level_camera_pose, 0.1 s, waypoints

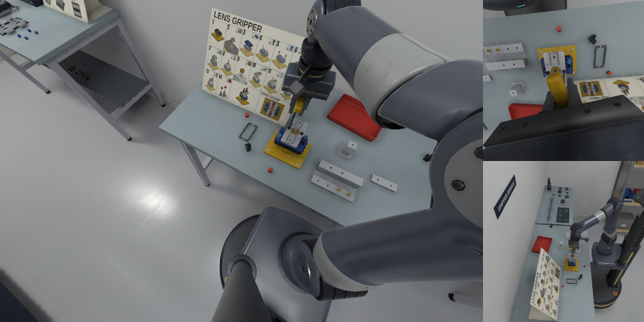R 159 398 358, 0 100 0, -95 0 31, 17. Base. Head 30 64. Camera 611, 0 90 44, 100 0 0
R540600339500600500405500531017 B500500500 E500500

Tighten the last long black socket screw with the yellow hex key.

R540601340500600500402500521000 E499500
